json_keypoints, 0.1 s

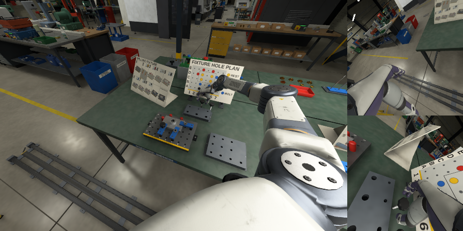R 624 -549 936, -1 0 -100, 94 34 0, 53, tips 15 13 124, 24 80 125, 7 81 125, -10 40 66, -22 39 60. L 412 464 1216, 0 0 -100, -100 0 0, 96, tips 15 12 123, 21 -106 124, 4 -106 125, -13 -107 122, -28 -104 102. Base. Head -28 47. Camera 121 -37 1497, 61 -32 -73, -47 -88 0
{"right": {"points": [624.7, -549.8, 1055.9, 589.8, -561.6, 936.1, 658.3, -537.2, 935.8], "thumb": [15.1, 12.7, 124.0], "index": [23.7, 80.1, 125.2], "middle": [6.7, 80.8, 125.2], "ring": [-10.0, 40.4, 66.0], "little": [-21.6, 38.8, 59.6]}, "left": {"points": [411.9, 463.9, 1336.0, 353.9, 464.0, 1216.0, 469.9, 463.9, 1216.0], "thumb": [15.0, 12.0, 123.1], "index": [21.1, -105.7, 124.2], "middle": [4.0, -106.2, 125.3], "ring": [-12.6, -106.9, 121.5], "little": [-28.2, -104.4, 102.2]}, "base": [0.0, 0.0, 0.000], "head": [-0.485, 0.813]}

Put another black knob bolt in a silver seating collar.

{"right": {"points": [624.6, -549.8, 1056.0, 592.9, -560.5, 936.2, 655.0, -538.4, 935.9], "thumb": [15.1, 18.7, 124.0], "index": [23.7, 74.1, 125.2], "middle": [6.7, 74.8, 125.2], "ring": [-10.1, 40.7, 65.3], "little": [-21.3, 38.8, 59.5]}, "left": {"points": [412.3, 464.0, 1336.2, 354.3, 464.0, 1216.2, 470.3, 463.9, 1216.2]}, "base": [0.1, 0.1, 0.000]}
